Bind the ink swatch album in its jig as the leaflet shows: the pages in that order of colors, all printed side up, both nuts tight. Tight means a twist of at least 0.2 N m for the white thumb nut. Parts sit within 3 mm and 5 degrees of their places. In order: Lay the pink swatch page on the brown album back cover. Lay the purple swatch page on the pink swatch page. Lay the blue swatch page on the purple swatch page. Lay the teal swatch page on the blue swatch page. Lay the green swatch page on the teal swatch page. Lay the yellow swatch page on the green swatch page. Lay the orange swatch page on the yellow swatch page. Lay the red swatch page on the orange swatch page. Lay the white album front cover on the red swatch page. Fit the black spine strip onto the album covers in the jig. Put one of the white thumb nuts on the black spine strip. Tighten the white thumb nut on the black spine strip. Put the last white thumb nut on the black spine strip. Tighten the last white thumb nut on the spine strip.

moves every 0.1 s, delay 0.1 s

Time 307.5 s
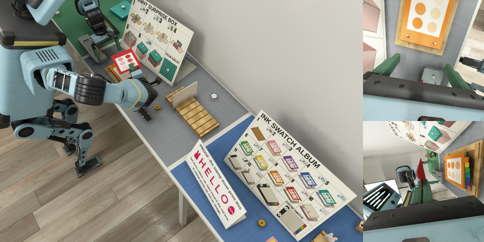C558 R436758488454511588511599494001e419697402 L401781528516597480421500438110e347718600

R486528523492488501500
R488531524493492498500
R492529520496496498500
R495524515498499499500
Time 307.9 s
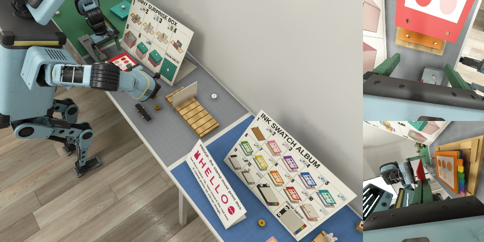C558 R430770498441519578512598484001e429698417 L401781528516597480421500438110e347717600

R499517509
R500511505
hold
hold
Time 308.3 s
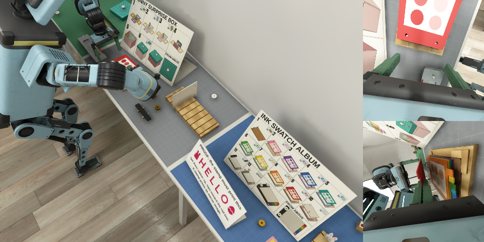C558 R429777501441520578512598484001e433703423 L401781528516597480421500438110e347717600

R500500500
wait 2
R500501500
R500503499
R500504499
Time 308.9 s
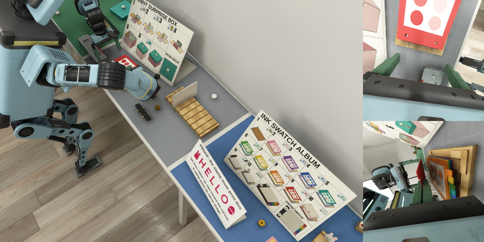C558 R429777502441521578512598483001e433703423 L401781528516597480421500438110e347717600

R500504500
R500504500
R500504500
R500504500
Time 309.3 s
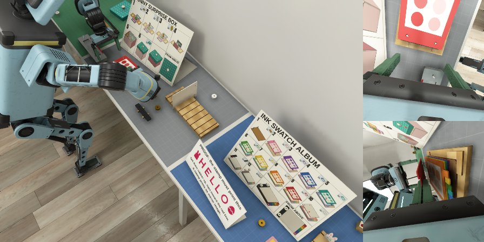C558 R429779501441520578512598483001e434704423 L401781528516597480421500438110e346717600

R500504500
R500504500
R500503500
R501502500
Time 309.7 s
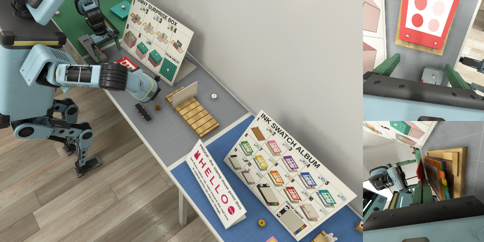C558 R429780501441521578512598483001e435706424 L401781528516597480421500438110e346717600

hold
hold
hold
R500500500500500500527
hold
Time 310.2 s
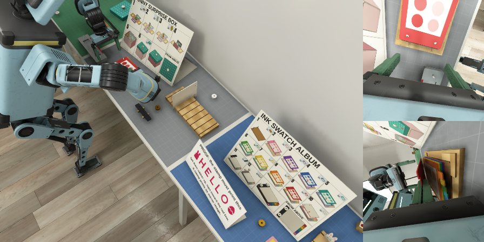C558 R429781501441520578512598483001e435706424 L401781528516597480421500438110e346717600

hold
hold
hold
hold
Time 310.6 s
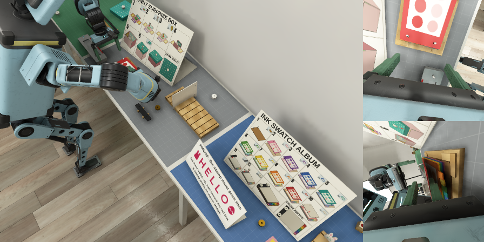C558 R429781501441520578512598483028e435706424 L401781528516597480421500438110e347717600

R500500499499501499500
R501500497497502498500
R503500495495504497500
R505500492493506496500
R506500489493507495500
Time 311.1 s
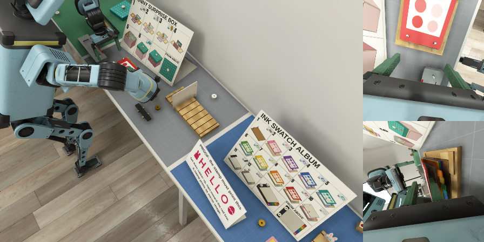C558 R430781500444525579514597479028e433703422 L401781528516597480421500438110e347717600

R507499486493506495500
R508499486493505496500
R506500489495503497500
R504500494
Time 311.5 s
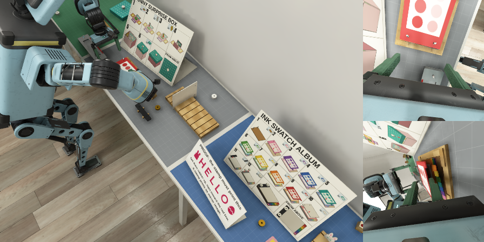C558 R433781495454537581518593468028e429696419 L401781528516597480421500438110e346717600

hold
R501500499500500500500
hold
hold
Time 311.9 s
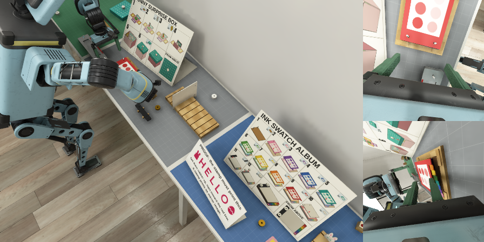C558 R434781493455539580519592466028e428695419 L401781528516597480421500438110e347717600

R500496498500503500490
R500493495500507500500
R499489492500509500500
R500487490500511500500
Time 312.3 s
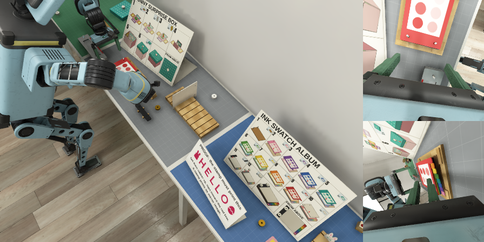C558 R434779492461539583517592465018e426693416 L401781528516597480421500438110e347717600

R503485486501514500500
R507484481502516501500
R510485478504517501500
R513487476505518501500
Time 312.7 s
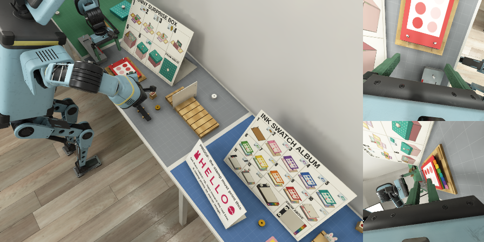C558 R436772485479537590508593464018e417688408 L401781528516597480421500438110e347717600

R516489475507517500500
R518490474508516499500e482504477
R518493474508515496500
R518494475508514492500
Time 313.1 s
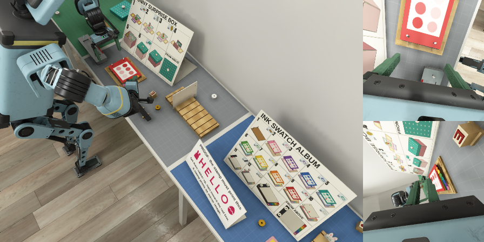C558 R443767474503528596501596472018e408687398 L401781528516597480421500438110e346717600

R518496476508513489500
R517498477507512487500
R516499479505510486500
R516500481503510485500
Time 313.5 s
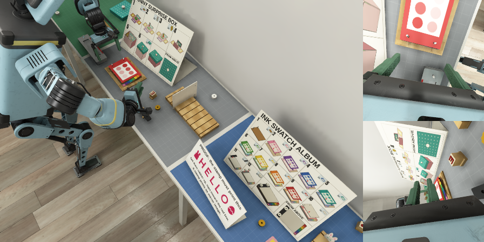C558 R450766463524515596513597482018e403691391 L401781528516597480421500438110e346717600

R515501483501509485500
R513501484500509484500
R513502485499509484500
R513503486497509484500
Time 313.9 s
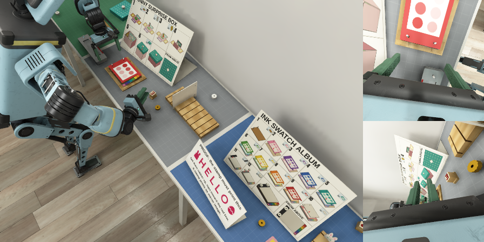C558 R456766456540506592533592480018e401696386 L401781528516597480421500438110e346717600

R512503487496508484500
R511503488495508484500
R511504489493508485500
R510504490492508486500
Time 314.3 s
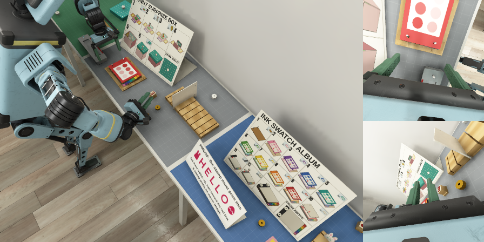C558 R461768450551501586550581469018e400700384 L401781528516597480421500438110e346717600

R510505490491508486500
R509505491491508486500
R509505492490507487500
R508505492489507487500
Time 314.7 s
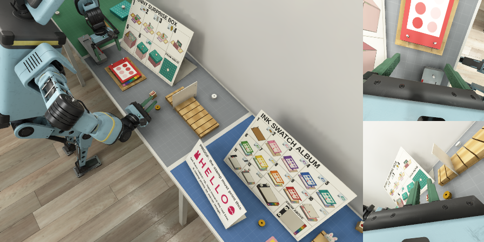C558 R466770446561500579561564453018e400702383 L401781528516597480421500438110e346717600

R509504492489507487500
R508504493489507487500
R508505494489507488500
R508506495488507488500
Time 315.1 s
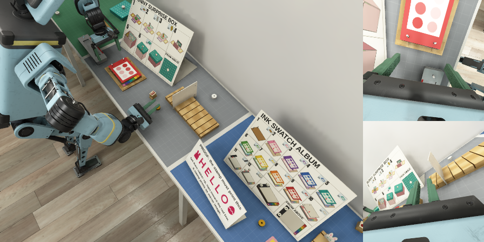C558 R469772443569500573566542437018e400704382 L401781528516597480421500438110e346717600

R509506496488507488500e500509497
R509506496487507488500
R509506497487507489500
R511506500487507490500
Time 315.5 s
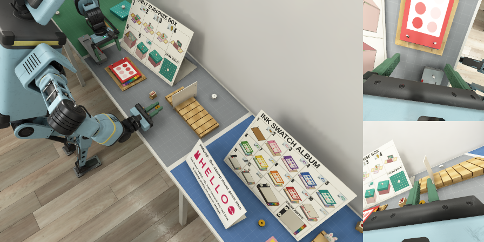C558 R473774441576500565564517425018e400707381 L401781528516597480421500438110e347717600

R518506507490505492500
R525506513493503494500
R525505515
R522502515
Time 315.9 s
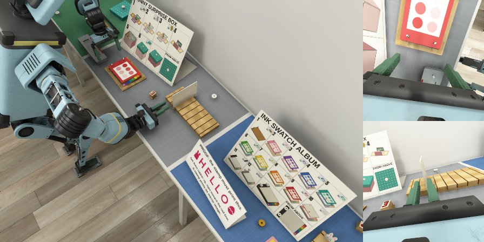C558 R481777445580500560560500420018e404713381 L401781528516597480421500438110e346717600

R518500513
R515499511
R513500509
R511500508
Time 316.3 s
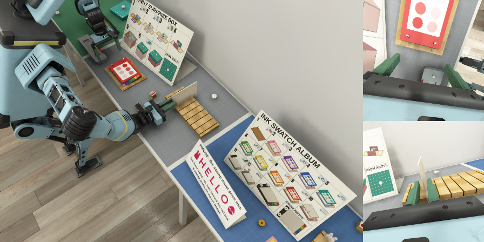C558 R489777450580500560560500420018e407719382 L401781528516597480421500438110e346717600

R507500506
R505499504
hold
hold
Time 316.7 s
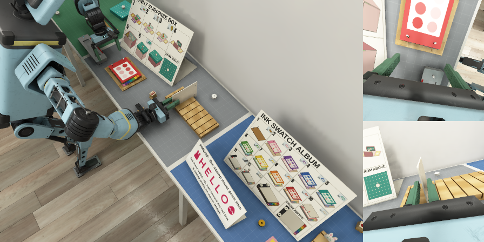C558 R492777453580500560560500420018e409722383 L401781528516597480421500438110e347717600

hold
R500500500500500500482
hold
hold
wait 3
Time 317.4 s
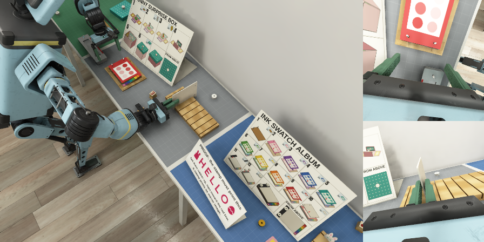C558 R492777453580500560560500420003e409722383 L401781528516597480421500438110e347717600

hold
hold
R500497500
R500492500
R500483500
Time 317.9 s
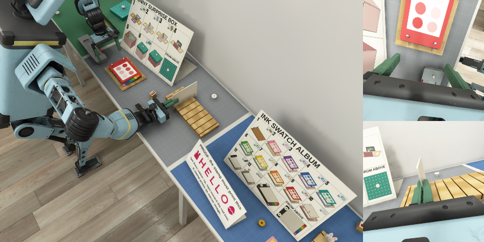C558 R492776453580500560560500420002e408721383 L401781528516597480421500438110e347717600

R499475500
R496466497
R492460493
R487456490e472466494
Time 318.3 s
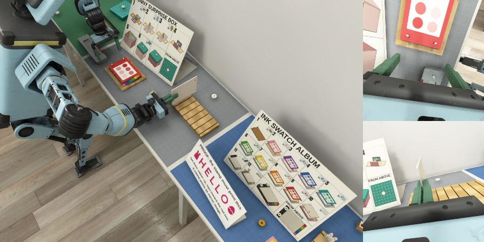C558 R491764452580500560560501420002e405714381 L401781528516597480421500438110e346717600

R483456489
R482458490501498501500
R483462495503496502500
R484477502507493505500
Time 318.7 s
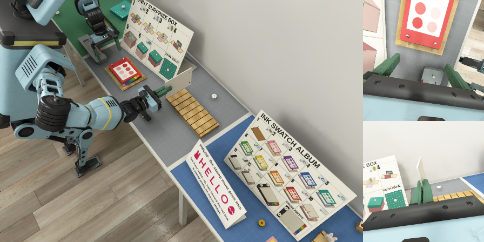C558 R484746447579501561561502421002e392699380 L401781528516597480421500438110e347717600

R484490508509490508500
R485497510510488509500
R485499511510488509500
R485500512509488510500
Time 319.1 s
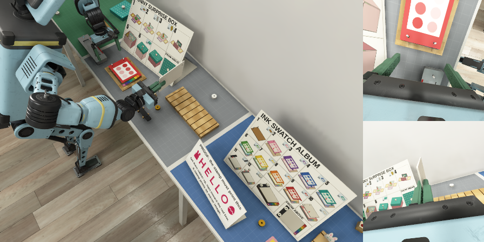C558 R477741451569500572571519432002e386695379 L401781528516597480421500438110e347718600

R485500512509488511500
R486501511508488511500
R486502511508488511500
R486502512507489511500
